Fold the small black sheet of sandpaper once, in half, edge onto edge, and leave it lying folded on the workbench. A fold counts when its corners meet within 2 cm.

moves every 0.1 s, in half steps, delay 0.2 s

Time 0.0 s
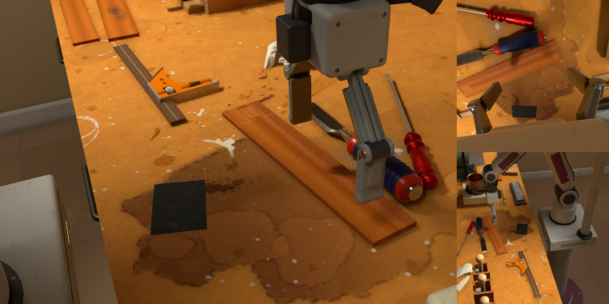C535 R520592372500600500533500405144

hold
R486498501500502500500
R465496505500506500487
R432496510500512500500
R404498514500518500473
R384504517500522500500
R377510517500522500486
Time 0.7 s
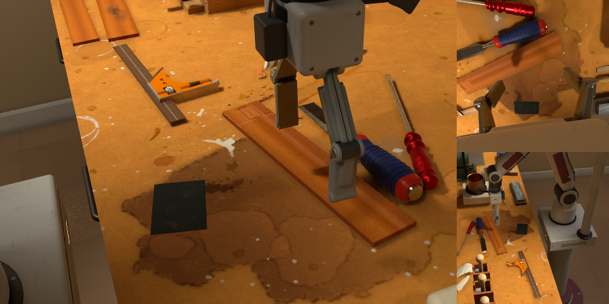C535 R511591373500600500527500404118

R377518517502522501500
R380522517501522503500
R395524514501520503500
R415524511501516503500
R445520508
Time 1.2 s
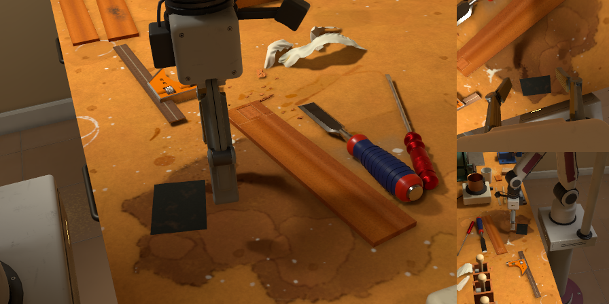C535 R488594377501600500512500401104

R472512505
hold
hold
R500500500
hold
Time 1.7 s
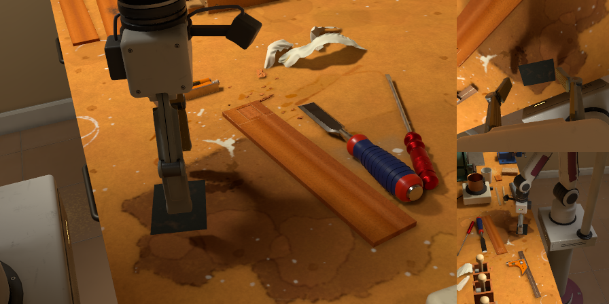C535 R479597378500600500507500400104

R498500499
R497504494
R495510488
R493516484
R493520484
R494528490
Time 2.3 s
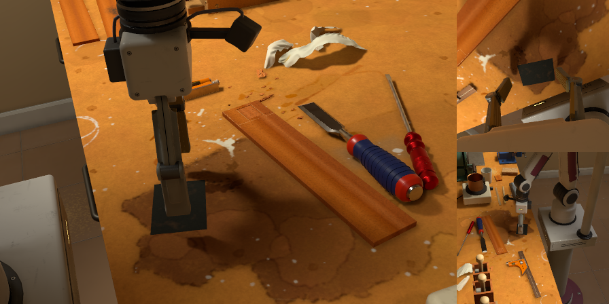C535 R479598377500600500507500400104

R499534495
R498534499
R500526500
R500516500
hold
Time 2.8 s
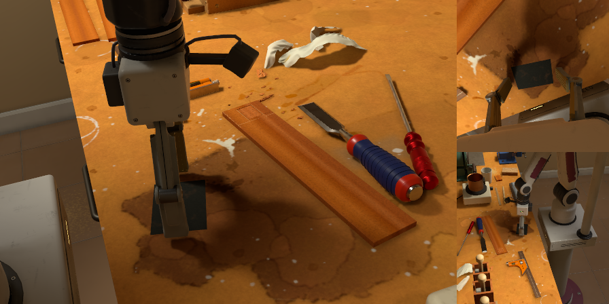C535 R478604375500600500507500400104

hold
hold
R500504500500500500490
R500502500500500500490
R500502500500500500490
R500500500
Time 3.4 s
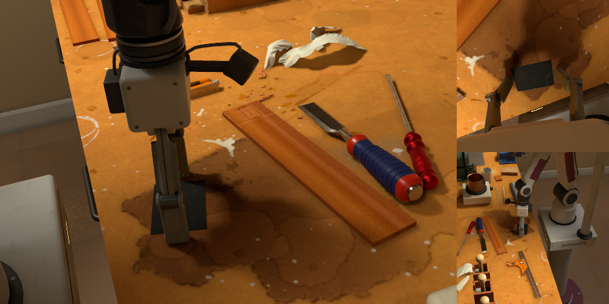C535 R478605375500600500507500400104

R500502500500500500490
R500504500500500500490
R500504500500500500490
R500506500500500500490
hold
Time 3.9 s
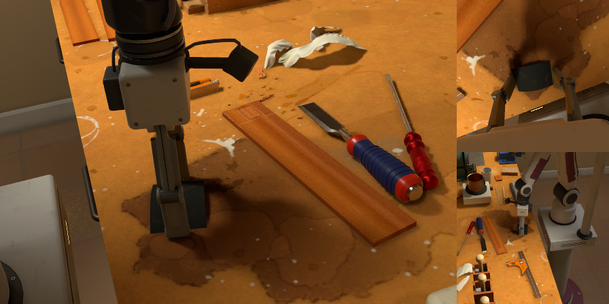C535 R478604375500600500507500400086

R500508500500500500496
hold
hold
R498506499500500500490
R498504499500500500490
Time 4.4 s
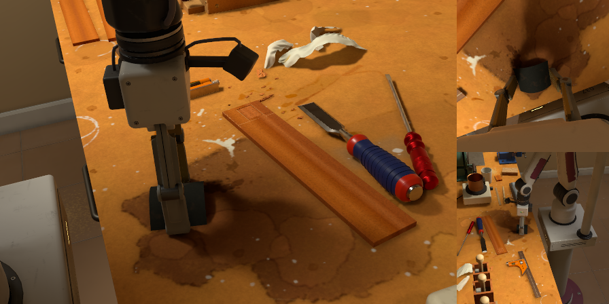C535 R478604375500600500507500400077

R498504499500500500490
R498504499500500500490
R500504500500500500490
R500502500500500500490
R500504500500500500490
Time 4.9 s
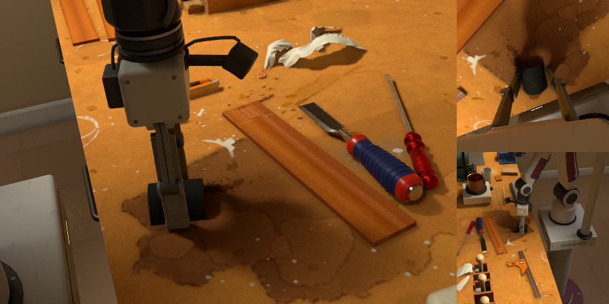C535 R478603375500600500507500400052

R500504500500500500490
R500504500500500500490
R500504500500500500490
R500502500500500500490
R500502500500500500490
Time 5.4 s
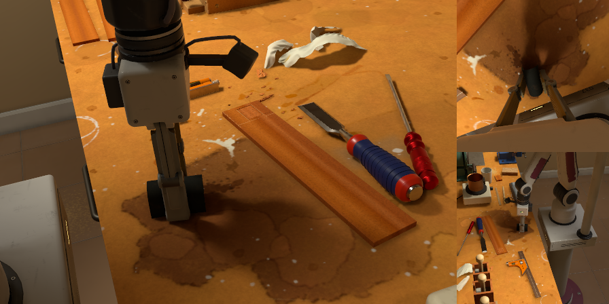C535 R478603375500600500507500400032

R500502500500500500490
R500502500500500500490
R500502500500500500493
R500500500500500500494
hold
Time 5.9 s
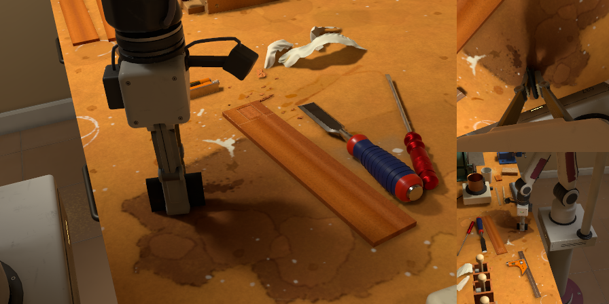C535 R478604375500600500507500400008

R500500500500500500495
hold
R500500500500500500536
hold
hold
hold
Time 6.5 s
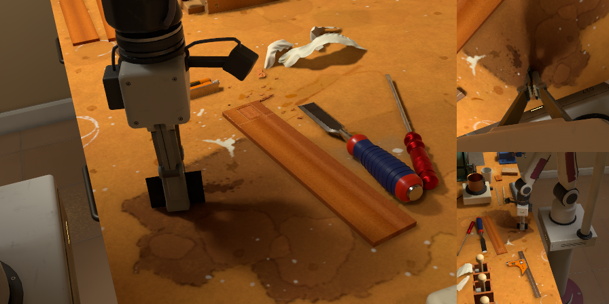C535 R478604375500600500507500400001

hold
hold
R500500500
R504482500
R511464501500500500490
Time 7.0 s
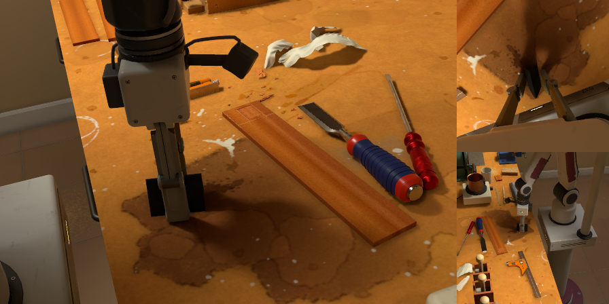C535 R478604375500600500507500400037

R521452503500500500486
R527456501
R522472501
hold
hold
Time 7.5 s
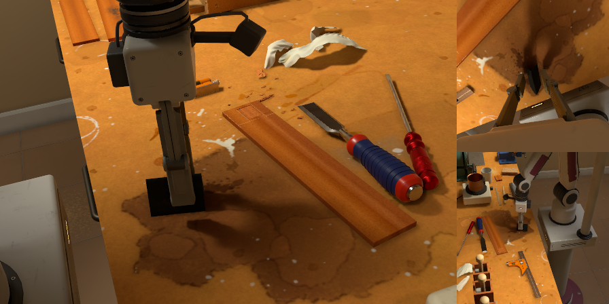C535 R481596375500600500507500400035

hold
hold
hold
R500500507500486500500
R504500514500470500500
R505500519500458500500
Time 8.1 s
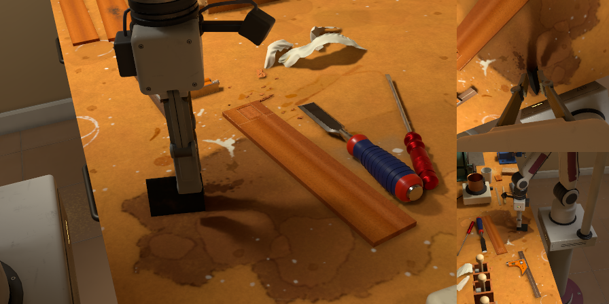C535 R482595376500600500509500400024

R506500522500454500500
R506500522500452500500
R505500519500456500500
R504500514500468500500
hold
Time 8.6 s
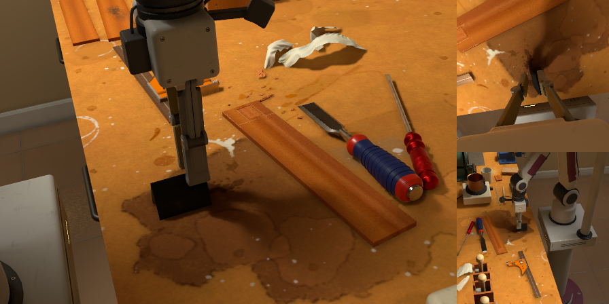C535 R483595380500600500540500408024

hold
R500500500500500500476
hold
hold
hold
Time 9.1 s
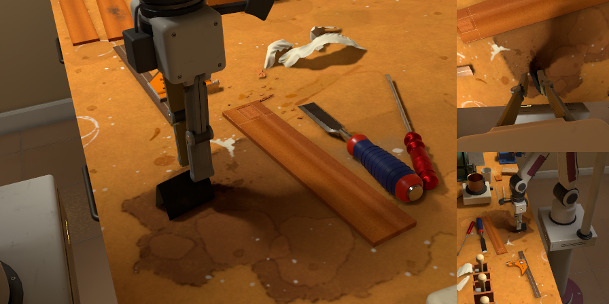C535 R483595381500600499547500412021

hold
hold
R500500500500500500514
hold
hold
hold
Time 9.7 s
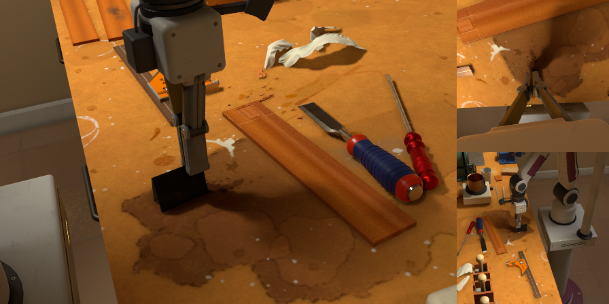C535 R483595381500600499546500411008

R498500499
R486500492
R471500486
R459500479
R457500478
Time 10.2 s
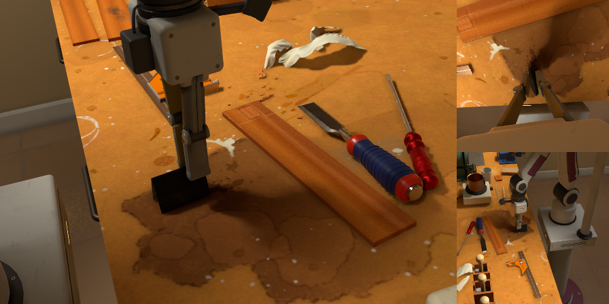C535 R481595380500600500546500411016

R470500483
hold
hold
R500500500502500501484
hold
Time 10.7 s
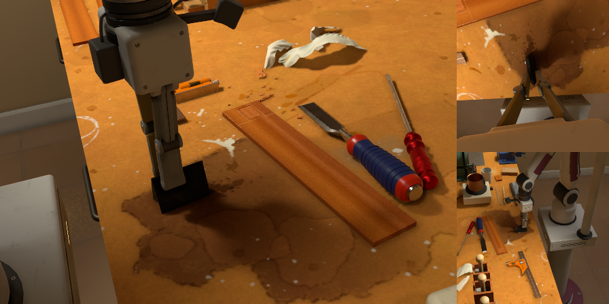C535 R476595377500600500546500411016

R500500500
hold
R500500500500500500514
hold
hold
hold
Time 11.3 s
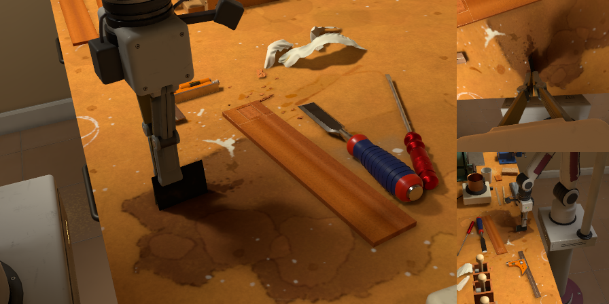C535 R476595377500600500546500411002

hold
hold
R499500502
R500496507
R501492514
R500494523
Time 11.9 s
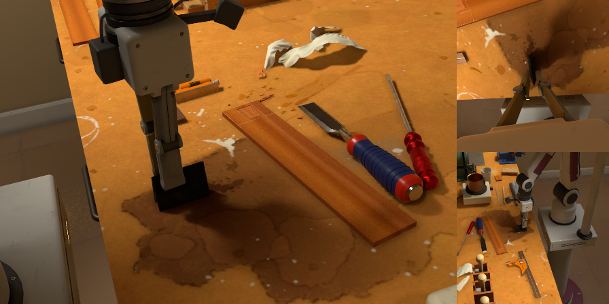C535 R476595377500600500546500411016

R500500532
R499506538
R498512540
R494518538500500500500
R491524532
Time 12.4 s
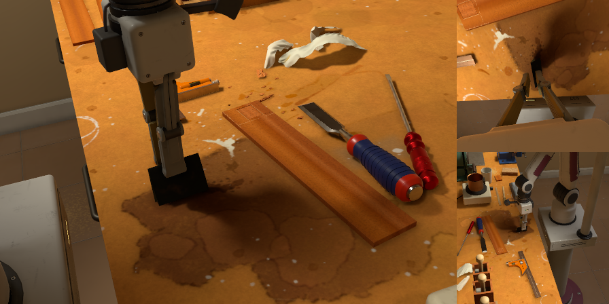C535 R476595384500600500546500411016

R490522526
R491518520
R494510515
hold
hold
